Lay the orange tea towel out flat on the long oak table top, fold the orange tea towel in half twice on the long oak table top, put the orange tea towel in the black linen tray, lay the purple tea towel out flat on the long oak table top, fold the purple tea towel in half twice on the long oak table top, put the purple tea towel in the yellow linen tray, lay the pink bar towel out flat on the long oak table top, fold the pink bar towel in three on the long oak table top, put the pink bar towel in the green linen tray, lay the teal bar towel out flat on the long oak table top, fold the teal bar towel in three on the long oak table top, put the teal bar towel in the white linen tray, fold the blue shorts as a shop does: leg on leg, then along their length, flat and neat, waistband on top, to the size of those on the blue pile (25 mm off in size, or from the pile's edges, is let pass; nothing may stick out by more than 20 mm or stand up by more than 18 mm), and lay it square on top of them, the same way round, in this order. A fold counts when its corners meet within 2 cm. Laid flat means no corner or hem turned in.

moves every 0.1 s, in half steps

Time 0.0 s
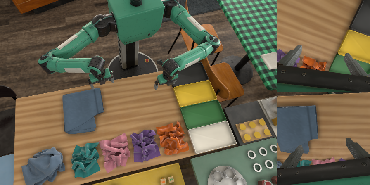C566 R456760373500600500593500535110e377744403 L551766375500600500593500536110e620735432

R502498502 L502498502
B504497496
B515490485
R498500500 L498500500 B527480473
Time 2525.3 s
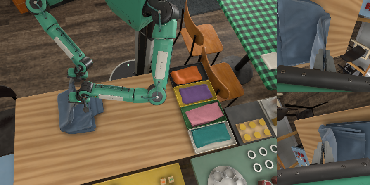C566 R402777386443581489580558515005e379684449 L410777347443582490420442485005e534732347

R525520509499500506500 L525522509497500508500
R523518508499500506500 L523518508497500508500
R516510506 L513510507
R506502505
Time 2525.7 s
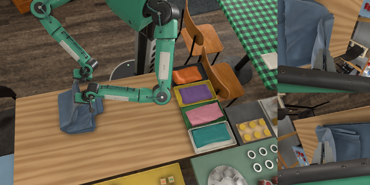C566 R407781387440579489578561515005e383687446 L414782348439579489423438486005e540734348

hold
hold
hold
L502496502
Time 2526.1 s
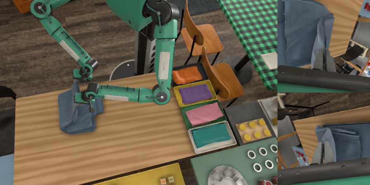C566 R407781387440579489578561515005e383687446 L414782348440579489422439486005e540734348

R506500505500500502500 L508500503
R514508505498500504500 L514506505500500504500
R519514508497500506500 L519512508499500506500
R521514508499500506500 L521514510499500506500
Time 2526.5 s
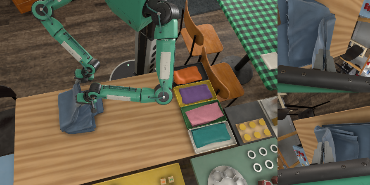C566 R409783388438578488576563514005e384689445 L416783348438578489424437486005e543735349

R521514508499500506500 L521514508497500506500
R521514508499500506500 L522516506497500506500
R522516506497500506500 L519516508499500506500
R520516506497500506500 L519514508499500506500
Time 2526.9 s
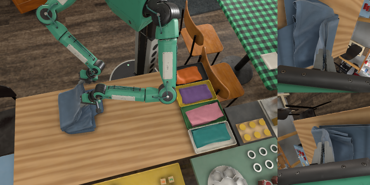C566 R414787389435575488574566514005e389693442 L421787349435575488426434486005e549737351

R519514508499500506500 L521514508497500506500
R521514508499500506500 L521514508497500506500
R521514508497500506500e521512488 L521514510499500506500
R519514508497500506500 L521514508499500506500
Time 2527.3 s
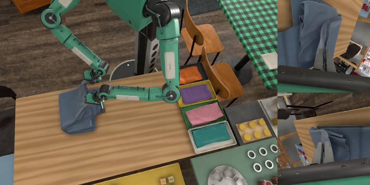C566 R418790390432572487571569513005e393697440 L425791350432572487429431487005e555738353

R519512508499500506500 L521514508499500506500
R521514508500500504500 L522514506497500506500
R521514508497500506500 L522516506497500506500
R519518508497500508500 L519518508499500508500
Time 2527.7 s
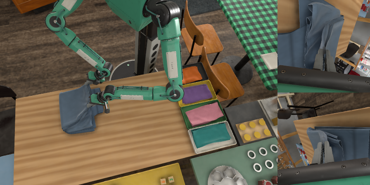C566 R422794391429570487568572512005e398701438 L430794351429570487432428487005e560739355

R520520506499500508500 L519520508499500508500
R520520506499500508500e522542504 L519522508497500508500
R519522508497500508500e519548510 L518522506497502508500
R517522510497500508500 L517522508499502508500
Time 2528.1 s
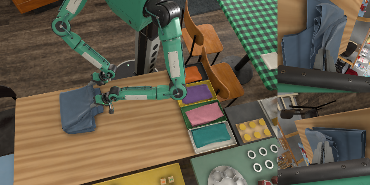C566 R427799392425565486564576512005e403709438 L434799352425565487436424489005e565741359

R517522508497500508500e526532503 L520520506499500508500
R520520506499500508500e523542510 L520520506497500508500
R519522508499500508500e523544510 L519520508497500508500
R517522508497500508500e525540511 L519522508499500508500
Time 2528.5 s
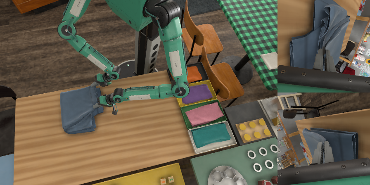C566 R430804393422561486560579511005e408717439 L438804353422561486440421490005e569743363

R514516505e519530510 L514516505499500506500
L508506505
hold
R500500502
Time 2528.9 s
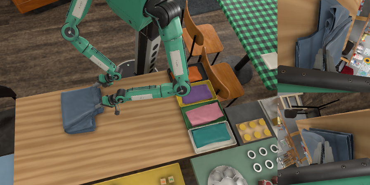C566 R432806393421559485558581510005e410721441 L440807354420559486442419490005e571744365

hold
R502498504500500502500
hold
hold
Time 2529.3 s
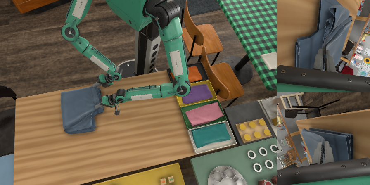C566 R432806393420559486558581511005e411721441 L440807354420559486442419490005e571744365

R500498502
hold
R498498502 L498498502
hold
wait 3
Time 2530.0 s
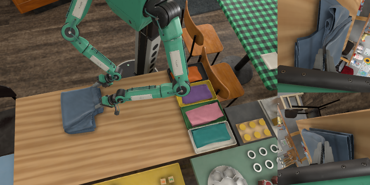C566 R432806393420559486558581511005e410721441 L439807354420559486442419490005e571744365

R502510502500500504500 L502506504500500504500
R504520502499502508500e521528508 L502516504497500508500
R508522505497502510500e525536513 L504520502497502510500
R505520507497500510500e525534513 L504520502499502510500
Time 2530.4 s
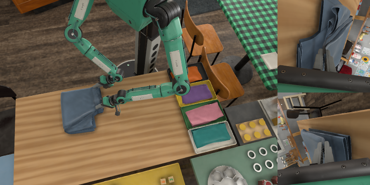C566 R433810393418555486554583509005e414726442 L440810354418555486445417491005e572746368

R504520504497500510500e525530513 L504520502499500510500
R504520504499500508500e527528511 L502518504497500510500
R504512504499500506500e518518506 L502510504
R502502502 L500502502
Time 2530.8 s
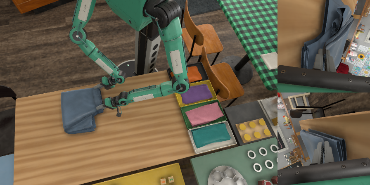C566 R433814393415550486549587509005e419731444 L440814354415550486450414492005e572749372

hold
hold
R500498502500500500515 L500498502500500500514
R500498504500500500513 L502498502500500500513
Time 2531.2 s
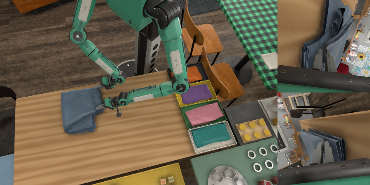C566 R433814393415550486549587509009e419731444 L440813354414550486451413492017e572749372

hold
L500500502
R500500502
hold
hold
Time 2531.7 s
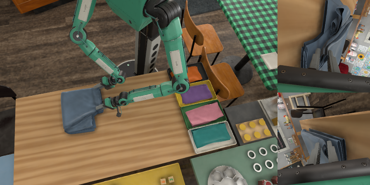C566 R433814393414550486549587509018e419731444 L440814354415550486451413492018e572749372

R514496505e505510509 L514496505
R527490507e511520513 L527490509
R535486510 L535486508
R535484510 L533482507
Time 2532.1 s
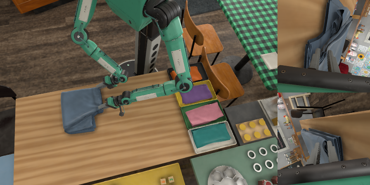C566 R439812395415550486549587509018e420734446 L446812355415550486450414492018e576747373

R534482505 L531486507
R530484505 L527486507
R516490506 L518490506
R506496505
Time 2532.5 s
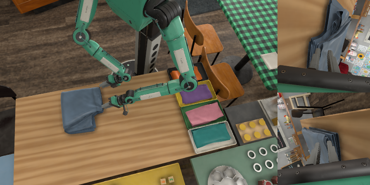C566 R444809395415550486549587509018e423734445 L451810355415550486450414492018e582745373

hold
hold
hold
hold
R496476504501500488492 L500474500503498488492
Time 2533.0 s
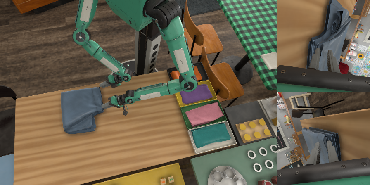C566 R444809395415550486549587509018e423734445 L451810355415550486450414492018e582745373

R492450503504498476500 L500452498504496476500
R485440505505496470494 L500440498505496472492
R487442507505494470496 L500440500505496470500
R489442507505494472497e432460513 L502438500507496471500
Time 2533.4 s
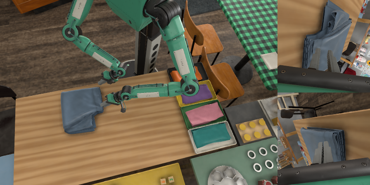C566 R442798396427566485565575513002e408728447 L451799354426566485435425487018e580736361

R491440505507496473497e439460512 L502438500507496471500
R494440503507496473500e444464517 L502440500505496470496
R494444501505496474500 L502442500505496472500
R496464502504498482500 L500462500504498482496
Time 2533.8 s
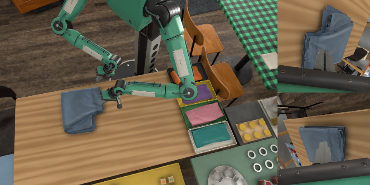C566 R441786396442580486578559519000e395720451 L451786354442580486422441482003e574729352

L500486502503500494497
R502498502500500500500
hold
hold
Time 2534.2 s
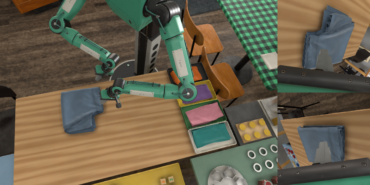C566 R441784396445582487580557519000e394719452 L451785354444582487420443481000e574728351

hold
hold
hold
R480484496501500492500 L481484484501500492500
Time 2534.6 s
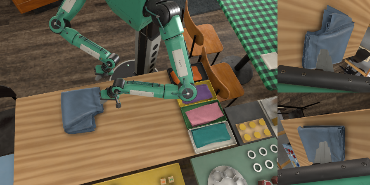C566 R440785396445582487580557519000e394719452 L451785354444582487420443481000e573728351

R459470490504500484500 L461470466504500484500
R445466487504500480500 L450462459504500480500
R445468487504500480500 L452464461504500480500
R449466487504500482500 L456462461504500480500
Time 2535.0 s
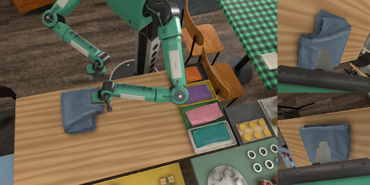C566 R430778393456589489587546521000e385714458 L442778345455589489414454479000e559727345

R453464489504500482500 L460464462504500480500
R453462487504500480500 L462464462504500482500
R451464487504500480500e465470525 L460464462504500482500
R449464487506500482500 L458462462504500480500
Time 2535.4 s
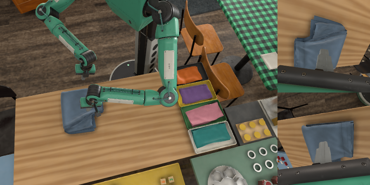C566 R420771390469595492592532522000e377708464 L433771337468594493408467478000e544724341

R449464485506500482500 L456462461504500480500
R449464485504500480500 L456462461504500482500
R455466488504500482500 L461462466504500482500
R473478493501500490500 L478474480
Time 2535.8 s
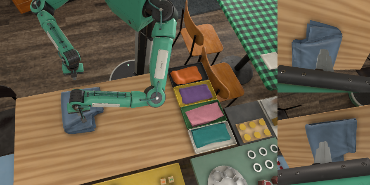C566 R409764386482598496596519523000e372704468 L424763328482598496404482477000e526718338

R492490499 L492488495
R502498502500500500500
hold
hold
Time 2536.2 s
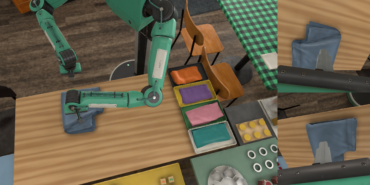C566 R408763385484599496596517523000e371703469 L423762327483598496404483478000e525717338

L500500502
R500500504 L500502502
L500502502
hold
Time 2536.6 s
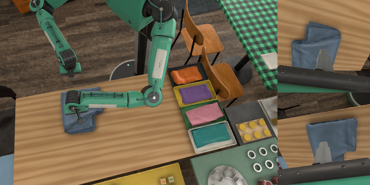C566 R408763386484599496596517523000e371703469 L423763327483598496404483477000e525717338

hold
hold
R500530504500500496540 L501530514500492496540
R502564504501500492500 L499564526503486492500
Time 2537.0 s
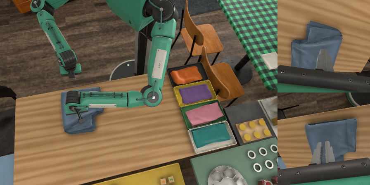C566 R408767386485599496596515523019e372704469 L423767328485599496405485474008e524718339

R501578506503500490500 L497580530503484490500
R501574506503500492500e514532505 L497574526503484490500
R503574506501500492500e514530503 L501574526503484492500
R507574507501500492500 L505576529503482492500
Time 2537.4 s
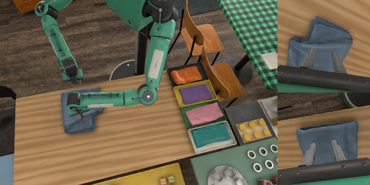C566 R408784386492600498597508523040e375712471 L422784334492600498408492462040e520725344

R509574507501500490500 L505576531503482492500
R509572509501500490500 L503574530503484492500
R505572509501500490500 L501572528503484490500
R503568506501500492500 L501568526503484492500
